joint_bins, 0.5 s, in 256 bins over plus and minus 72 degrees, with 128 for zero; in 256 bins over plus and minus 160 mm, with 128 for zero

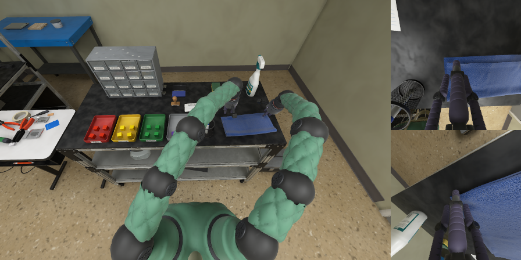R joints 26 45 12 54 -15 40 64, 708 -500 27, 38 -5 -93, -92 -10 -37, 34. L joints -34 75 1 38 -23 64 74, 681 -224 96, 25 -8 -97, 53 -82 21, 32. Torso joints 190. Camera 49 -6 790, 57 -1 -82, -3 -100 0

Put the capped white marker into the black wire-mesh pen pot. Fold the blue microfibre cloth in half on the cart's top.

127 124 131 132 122 123 133 36 128 128 128 128 128 128 128 80 128
